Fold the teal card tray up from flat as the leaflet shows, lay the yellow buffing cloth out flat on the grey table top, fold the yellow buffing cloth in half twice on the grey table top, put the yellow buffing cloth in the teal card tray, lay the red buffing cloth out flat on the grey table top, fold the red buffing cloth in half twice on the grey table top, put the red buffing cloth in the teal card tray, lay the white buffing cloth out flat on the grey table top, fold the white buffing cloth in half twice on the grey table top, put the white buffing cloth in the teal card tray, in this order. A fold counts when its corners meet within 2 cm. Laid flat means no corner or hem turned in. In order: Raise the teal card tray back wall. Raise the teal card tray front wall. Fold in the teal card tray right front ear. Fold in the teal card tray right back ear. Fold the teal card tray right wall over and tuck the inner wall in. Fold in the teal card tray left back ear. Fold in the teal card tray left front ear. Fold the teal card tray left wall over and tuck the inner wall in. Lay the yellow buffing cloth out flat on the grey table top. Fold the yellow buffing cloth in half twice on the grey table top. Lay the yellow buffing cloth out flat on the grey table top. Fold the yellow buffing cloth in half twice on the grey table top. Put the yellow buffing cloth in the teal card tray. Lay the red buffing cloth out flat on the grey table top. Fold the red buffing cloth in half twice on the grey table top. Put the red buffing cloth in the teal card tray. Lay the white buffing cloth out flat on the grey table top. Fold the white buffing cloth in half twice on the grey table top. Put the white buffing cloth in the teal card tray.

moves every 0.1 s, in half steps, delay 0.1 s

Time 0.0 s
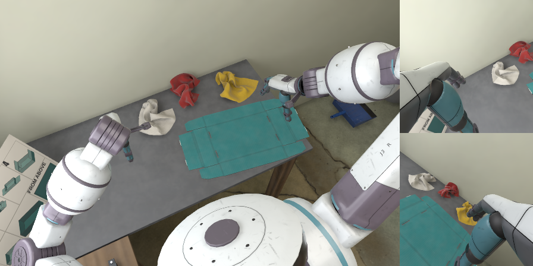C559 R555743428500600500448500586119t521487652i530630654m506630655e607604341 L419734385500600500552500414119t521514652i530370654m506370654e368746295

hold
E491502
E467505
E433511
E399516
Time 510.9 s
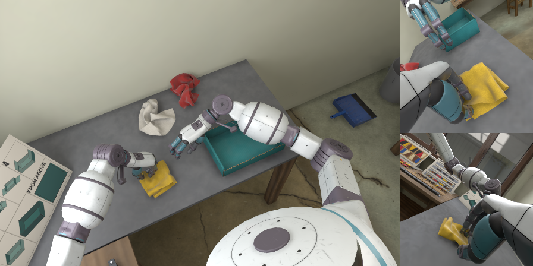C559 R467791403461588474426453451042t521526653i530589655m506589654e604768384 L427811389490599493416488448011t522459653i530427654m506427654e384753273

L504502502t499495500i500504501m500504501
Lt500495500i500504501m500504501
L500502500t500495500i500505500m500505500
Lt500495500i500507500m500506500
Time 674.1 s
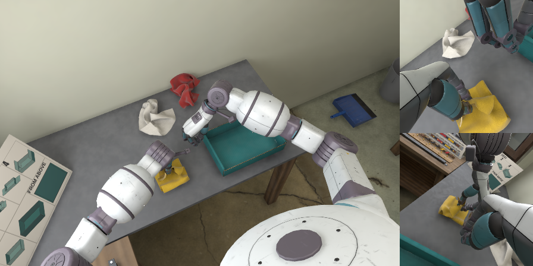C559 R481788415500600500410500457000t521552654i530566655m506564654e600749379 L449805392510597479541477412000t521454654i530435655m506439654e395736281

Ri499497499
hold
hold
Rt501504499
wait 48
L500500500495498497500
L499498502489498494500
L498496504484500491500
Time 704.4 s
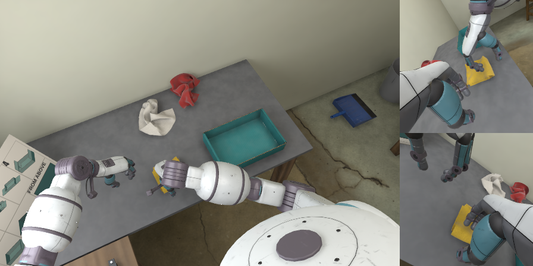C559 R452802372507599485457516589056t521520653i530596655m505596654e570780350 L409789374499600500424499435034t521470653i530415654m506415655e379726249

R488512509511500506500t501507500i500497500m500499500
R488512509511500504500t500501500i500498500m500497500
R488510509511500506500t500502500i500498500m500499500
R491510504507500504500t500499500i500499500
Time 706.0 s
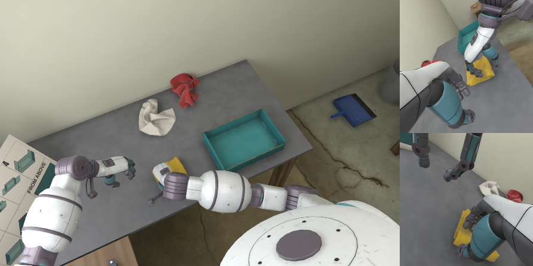C559 R448809376500600500457500590038t521529653i530587654m506588654e573782347 L409789374499600499424499434034t521470653i530415654m506415655e379726249

Rt500502500i500498500m500497500
Ri500499500m500499500
Rt500505499i500497500m500498500
Rt500502500m500498500
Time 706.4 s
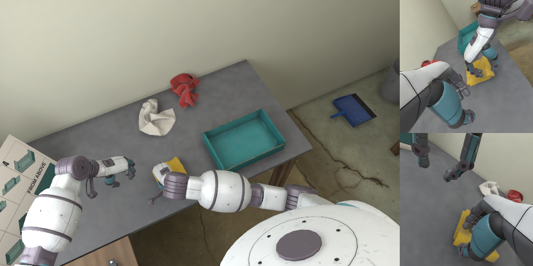C559 R448809376500600500457500590035t522531653i530586654m506586654e573781347 L409789374499600499424499434034t521470653i530415654m506415655e379726249

Rt500501500i500499500m500499500
Rt500504500i500498500m500498500
Rt500502500m500498500
Rt499500500i501500500m499500500
R499500502t500503500i500498500m500499500
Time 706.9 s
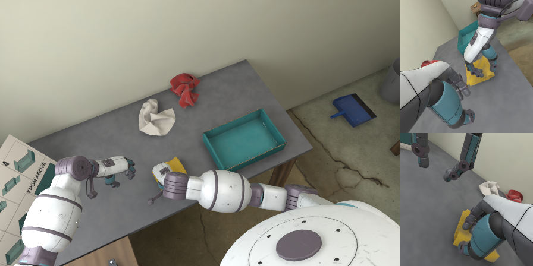C559 R448809376500600500457500590028t522535653i530583654m506584654e573781347 L409789374499600499424499434034t521470653i530415654m506415655e379726249

Rt499500500i500499500
Rt500499500i499500500
Rt500503500i500498500m500498500
Rt500501500i500499500m500499500
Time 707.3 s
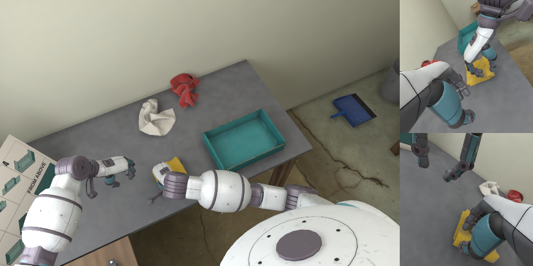C559 R448809376500600500457500590027t521535653i529582654m506583654e573781347 L409789374499600499424499434034t521470653i530415654m506415655e379726249

Rt500503500i500496500m500496500
Ri500499500m500499500
Rt500505499i500497500m500499500
Rt500501500m500498500
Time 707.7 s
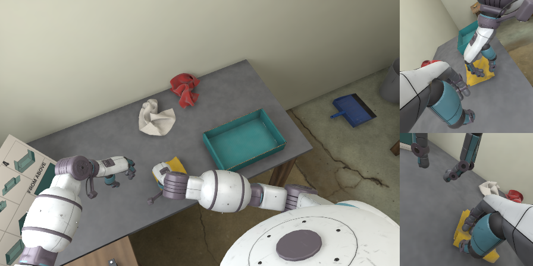C559 R448809376500600500457500590021t521538653i530579654m506580654e573781347 L409789374499600499424499434034t521470653i530415654m506415655e379726249

Rt500501500i500499500m500499500
Rt500504499i500497499m500498499
Rt501507498i500495499m500497499
R499500502t501507498
hold
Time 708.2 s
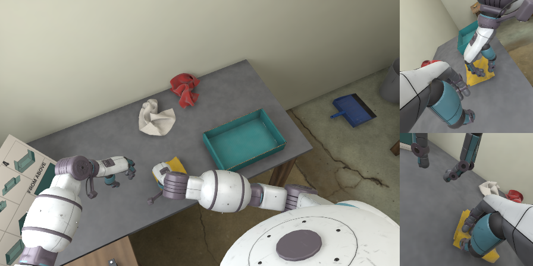C559 R448809376500600500457500590013t522543652i530575654m506578654e573781347 L409789374499600499424499434034t521470653i530415654m506415655e379726249

R499500502t500503500m500499500
Ri500499500
Rt500502500i500498500m500499500
Rm500498500
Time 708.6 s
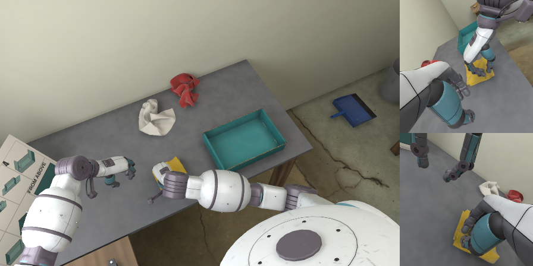C559 R448809377500600500457500590006t522548651i529573653m506576653e573781347 L409789374499600499424499434034t521470653i530415654m506415655e379726249

hold
hold
R501500498t499499500
hold
R502500496
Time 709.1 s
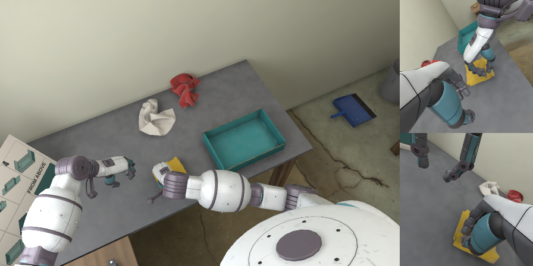C559 R448809377500600500457500590003t522549651i529571653m506574653e573781347 L409789374500600499424499434034t521470653i530415654m506415655e379726249

R500498496t500501500i500499500m500499500
R500498496t500502500
R502498496t500503500
Rt500502500i500499500m500499500
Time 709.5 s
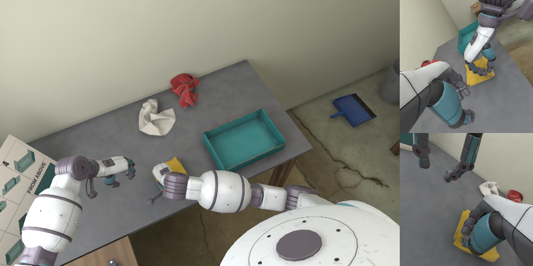C559 R448809376500600500457500590002t522550651i529570653m506573653e573782347 L409789374499600499424499434034t521470653i530415654m506415655e379726249

hold
Rt500498500
Rt500497501i500501500
R498500499501500498500t500497501
Rt500497501i500502501m500500501
R499502497t500496501
